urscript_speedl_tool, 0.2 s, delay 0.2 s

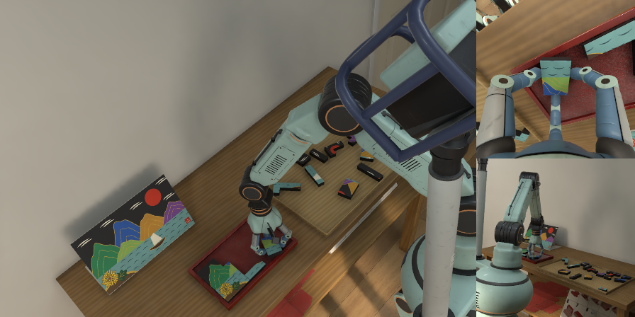R -64 1189 770, 7 99 -8, -98 8 20, 51, tips 0 -33 147, 29 17 147, -29 16 147. Base. Camera 1221, -10 73 68, 99 13 0

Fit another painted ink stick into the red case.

speedl(in_tool([0.000, 0.000, 0.000, 0.00, 0.00, 0.00]), a=5)
rq_move(196)
set_thumb([0.000, 0.007, -0.008])
set_index([-0.005, -0.005, -0.004])
set_middle([0.003, -0.005, -0.007])
set_base([0.000, 0.000, 0.00])
